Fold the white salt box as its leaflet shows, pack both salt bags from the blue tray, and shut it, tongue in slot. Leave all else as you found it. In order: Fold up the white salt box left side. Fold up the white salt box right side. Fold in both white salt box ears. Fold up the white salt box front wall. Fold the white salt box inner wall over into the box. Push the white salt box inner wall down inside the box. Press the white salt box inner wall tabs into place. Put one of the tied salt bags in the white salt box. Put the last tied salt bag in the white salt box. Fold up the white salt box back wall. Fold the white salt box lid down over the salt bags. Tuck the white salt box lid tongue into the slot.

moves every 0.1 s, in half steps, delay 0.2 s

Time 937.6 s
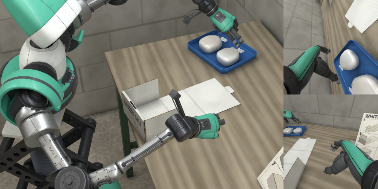C541 R534773519493582557597494522070t515504624i524589625m506589625r490541566l479539559e439761453 L576784656541587528444500583096t515512623i524395625m506394625r490460566l479461559e462733674

hold
hold
hold
hold
hold
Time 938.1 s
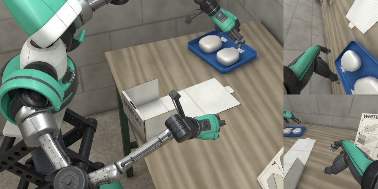C541 R534773518493582557598493521070t515504624i524589625m506589625r490541566l479539559e439761453 L577783655541587528444500583096t515512623i524395625m506394625r490460566l479461559e463733674

hold
L492504511497500504500i500499500
L484512527495502509500t500499500i499500500m500501500
L474522548492504515500i500501500
L465530566485504520500t500498501
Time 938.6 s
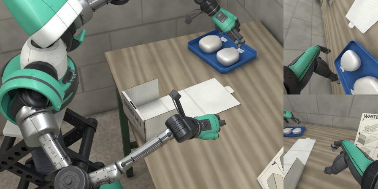C541 R534773518493582557598494521070t515504624i524589625m506589625r490541566l479539559e439761453 L576784656540587527444500583096t515512623i524395625m506394625r490460566l479461559e463733675

L458534578483504524500
L456536579485504525500
L463540566488504521500
L471542551490504516500m500501500
L482546527494502510500
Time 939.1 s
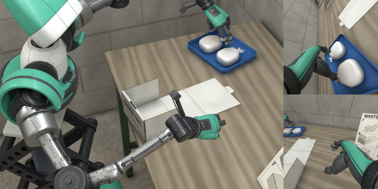C541 R534773518493582557598494521070t515504624i524589625m506589625r490541566l479539559e439761453 L566792673524596515447500585096t515510624i524396625m506395625r490460566l479461559e463739675

L491548509498500505500t500496501i500505501m500502500
L496542502t500494501i500508501m500505500
L498532501t500491500i500509500m500507500
L498518501500500500500t500489500i500511500m500511500
L496508502t500489500i500511500m500512500
